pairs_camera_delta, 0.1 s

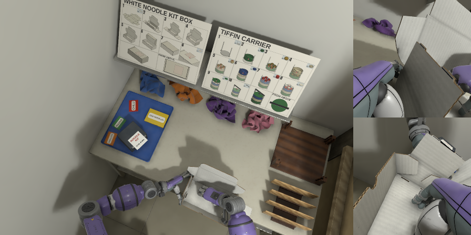R 165 421 1467, 0 37 93, -83 -52 20, 92, tips 12 -6 124, 21 102 126, 4 100 125, -12 104 122. L 70 376 1471, 76 57 31, -47 81 -35, 96, tips 13 37 106, 22 -129 108, 4 -130 108, -13 -131 105. Base. Camera 2332, -1 -39 -92

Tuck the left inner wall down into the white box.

R: position x=+2 y=+9 z=+11 rotation rx=-1.3 ry=+0.3 rz=-0.1 grip=+4 thumb thumb_x=+3 thumb_y=-3 thumb_z=+0 index index_x=+0 index_y=+1 index_z=+0 middle middle_x=+0 middle_y=+3 middle_z=+1 ring ring_x=+0 ring_y=+1 ring_z=+0 | L: position x=+5 y=-1 z=+0 rotation rx=+0.0 ry=-0.7 rz=-3.0 thumb thumb_x=+1 thumb_y=-1 thumb_z=+1 index index_x=+0 index_y=+1 index_z=+0 middle middle_x=+0 middle_y=+0 middle_z=+0 ring ring_x=+0 ring_y=+0 ring_z=+0 | base forward=+0 left=+0 turn_left=+0.0
